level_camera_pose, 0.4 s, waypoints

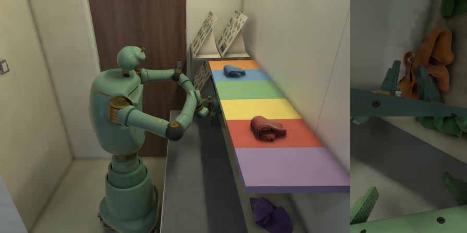R 149 781 1333, 33 90 29, 66 0 -75, 110. L 345 829 1544, 97 25 -2, -25 97 0, 29. Base. Camera 1767, -2 49 87, 100 3 0
R537695583533590529566500425110 L586707636597525498475597500029 B500500500

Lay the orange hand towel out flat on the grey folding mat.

L593707636598521498479598501029
